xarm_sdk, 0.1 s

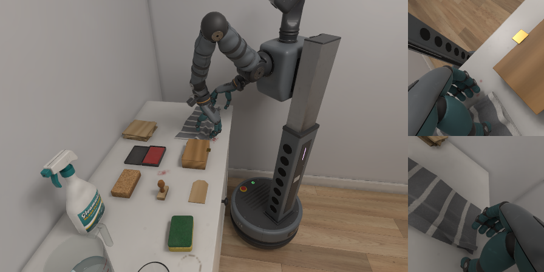R 273 172 861, 15 11 -98, 79 58 18, 50, tips 15 14 124, 21 79 125, 4 79 125, -12 80 122, -28 82 109. L 127 371 860, 28 21 -94, 76 55 35, 51, tips 15 -14 125, 21 -80 125, 4 -79 125, -12 -80 122, -28 -82 109. Camera -558 851 1461, 66 -46 -60, -58 -81 -3
right.set_servo_cartesian([272.8, 172.1, 860.9, 169.5, 0.0, 126.3])
right.set_gripper_position(443)
right.move_thumb(15.1, 14.0, 124.5)
right.move_index(21.1, 79.1, 125.3)
right.move_middle(3.8, 79.1, 125.4)
right.move_ring(-12.3, 79.6, 121.7)
right.move_little(-27.7, 81.5, 109.2)
left.set_servo_cartesian([127.3, 370.8, 860.4, 159.7, -0.1, 126.3])
left.set_gripper_position(451)
left.move_thumb(15.1, -13.6, 124.8)
left.move_index(21.4, -79.6, 125.0)
left.move_middle(4.1, -79.4, 125.1)
left.move_ring(-12.5, -79.7, 121.5)
left.move_little(-27.6, -81.6, 109.4)

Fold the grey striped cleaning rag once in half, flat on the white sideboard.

right.set_servo_cartesian([270.4, 169.6, 890.6, 168.1, 0.1, 126.3])
right.set_gripper_position(445)
right.move_thumb(15.1, 14.2, 124.5)
right.move_index(21.4, 79.9, 125.4)
right.move_middle(3.9, 80.0, 125.7)
right.move_ring(-12.3, 79.7, 121.7)
right.move_little(-27.6, 81.6, 109.1)
left.set_servo_cartesian([124.6, 368.2, 890.1, 159.3, -0.1, 126.3])
left.set_gripper_position(443)
left.move_thumb(15.2, -13.8, 124.9)
left.move_index(20.9, -79.6, 124.7)
left.move_middle(4.0, -79.9, 125.1)
left.move_ring(-12.4, -79.5, 122.0)
left.move_little(-27.9, -82.2, 109.6)
